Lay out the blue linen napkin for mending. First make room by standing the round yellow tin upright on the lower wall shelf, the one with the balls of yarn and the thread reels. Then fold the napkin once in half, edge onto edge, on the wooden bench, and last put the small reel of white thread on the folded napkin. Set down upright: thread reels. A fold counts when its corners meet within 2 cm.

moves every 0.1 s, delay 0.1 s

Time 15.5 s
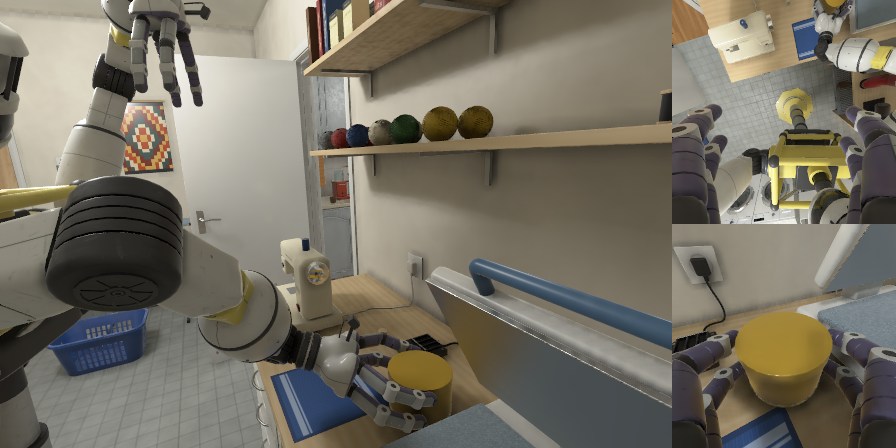C512 R539629420594534495494500400136t529418734i529579734m471578734r471423734e441518341 L402453474500600500513500401202t529617735i529383734m471383734r471617734e326427544

Rt500511501
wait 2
R500491500e498491501
R500481500
R499469500
R497464500
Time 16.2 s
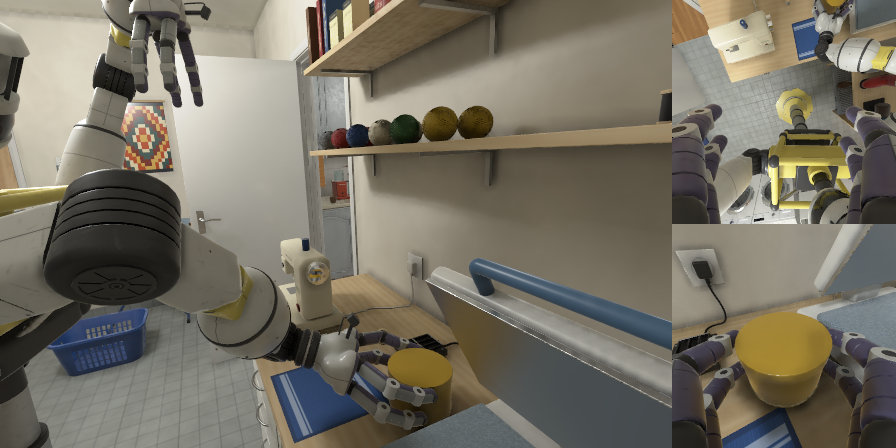C512 R539626420594534495495500400136t529418735i529579734m471578734r471423734e440515341 L402453474500600500513500401202t529617735i529383734m471383734r471617734e326427544

R495458500e492470493
R492453501e489465493
R489447501e487462491
R487444500e485461490
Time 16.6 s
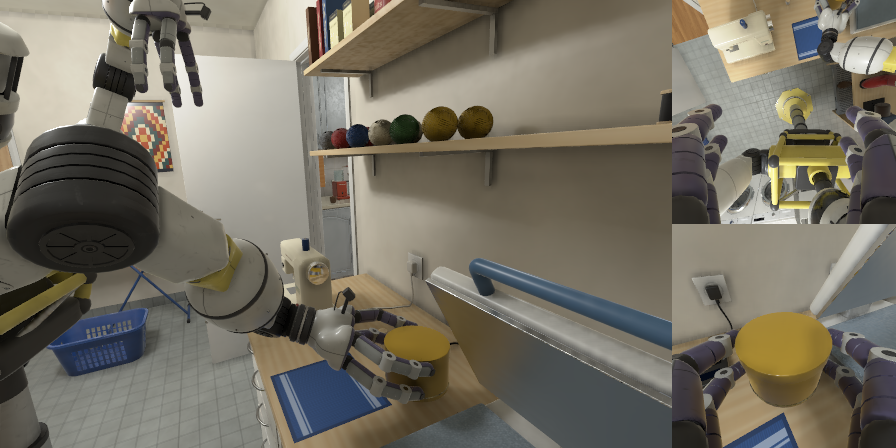C512 R536607420594534495495500400136t529418735i529579734m471578734r471423734e436499336 L402453474500600500513500401202t529617735i529383734m471383734r471617734e326427544

R487443500e484462490
R487443501e483463489
R488442500e482464490
R490442500e481466490
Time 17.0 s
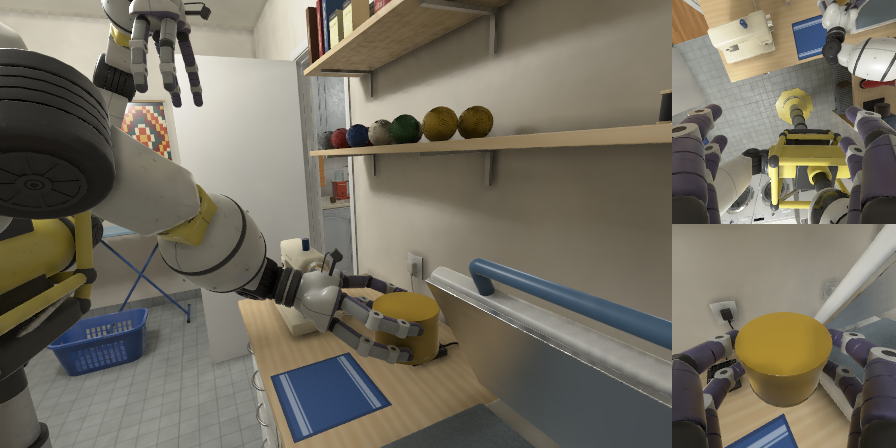C512 R531584420594535496495500400136t529418735i529579734m471578734r471423734e429483330 L402453474500600500513500401202t529617735i529383734m471383734r471617734e326427544

R492442500e480468490
R494441501e480469490
R496441501e480471490
R497441500e480473491
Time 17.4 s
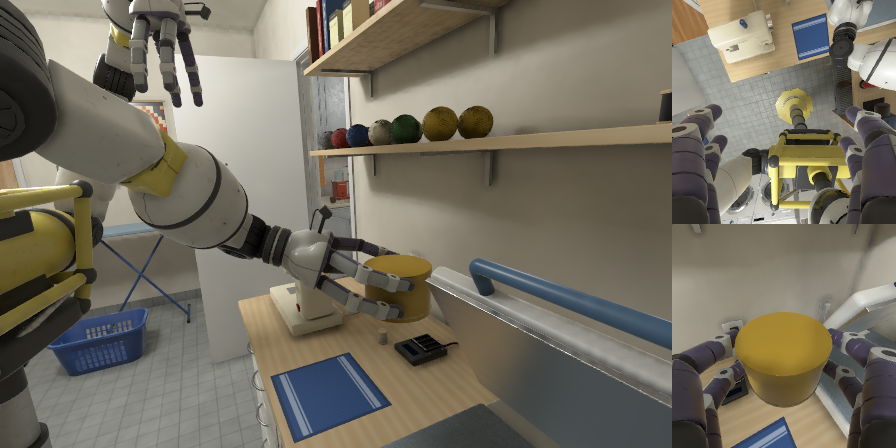C512 R528563420594535495495500400136t529418735i529579734m471578734r471423734e423473326 L402453474500600500513500401202t529617735i529383734m471383734r471617734e326427544

R499441499e479475490
R500441500e480477491
R500441500e481478492
R500442501e482480493
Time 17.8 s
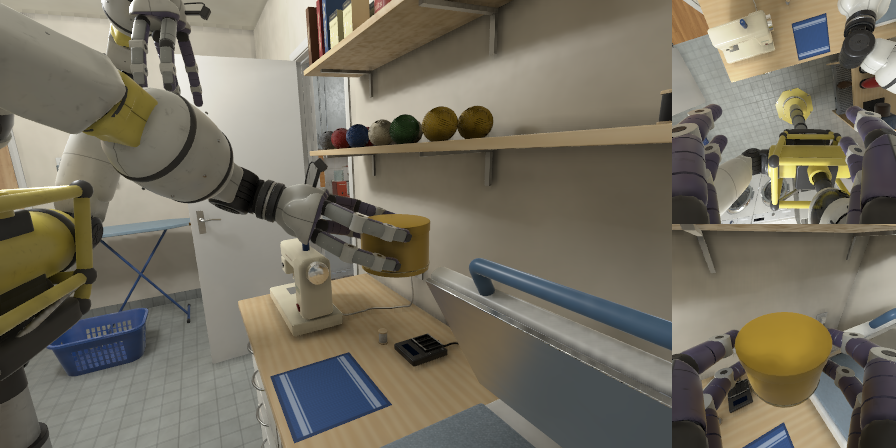C512 R527536420593535495495500400136t529418735i529579734m471578734r471423734e412460321 L402453474500600500513500401202t529617735i529383734m471383734r471617734e326427544

R500441500e481481494
R500443500e482483495
R500442498501500498500e483484495
R501442496e484486494
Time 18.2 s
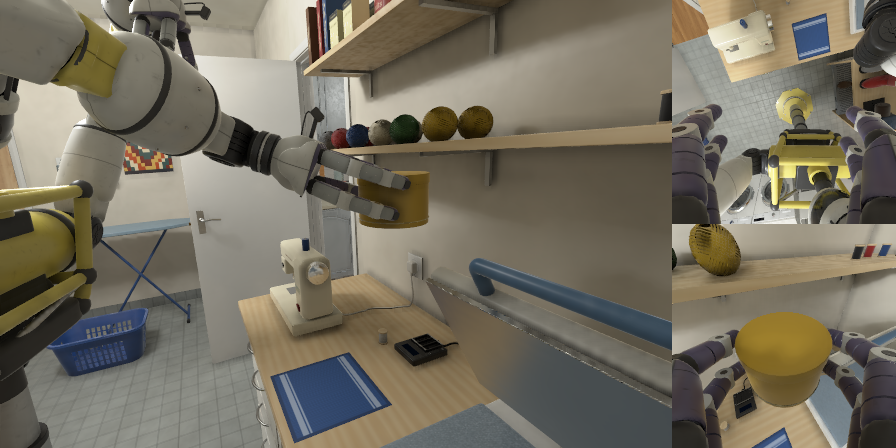C512 R527515420593535495495500400136t529418735i529579734m471578734r471423734e406454319 L402453474500600500513500401202t529617735i529383734m471383734r471617734e326427544

R504445490e486488490
R508447482e487491485
R513454471e489494478
R516461462
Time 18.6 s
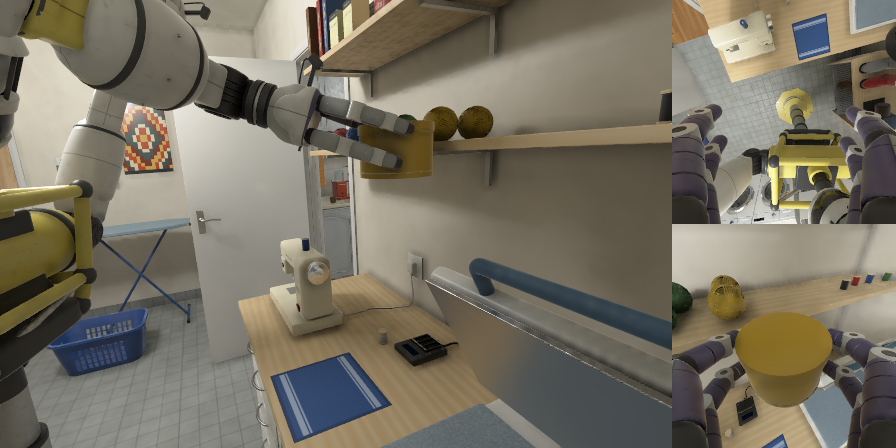C512 R529492416594535495494500400136t529418735i529579734m471578734r471423734e400449314 L402453474500600500513500401202t529617735i529383734m471383734r471617734e326427544

R520470454
R521477451
R521481452e495506468
R518483457e495505474
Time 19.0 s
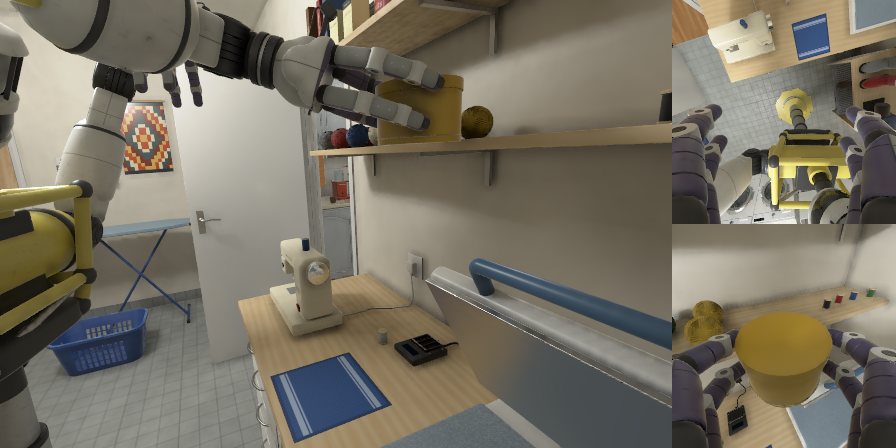C512 R538478396594535495495500400136t529418735i529579734m471578734r471423734e397450298 L402453474500600500513500401202t529617735i529383734m471383734r471617734e326427544

R514485466e496504481
R509490477
R504495489
hold
